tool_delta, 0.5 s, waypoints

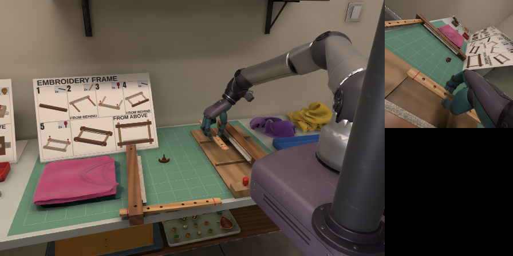R 91 471 1010, 0 100 0, -96 0 -29, 19, tips 15 29 124, 24 63 125, 6 63 125, -10 42 56, -22 42 51. Base. Camera 538, 1 40 92, 100 -2 0

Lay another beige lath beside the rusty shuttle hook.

R501545483500501546485t502522493i498489496m500489495r499500501l501499501 B500500500
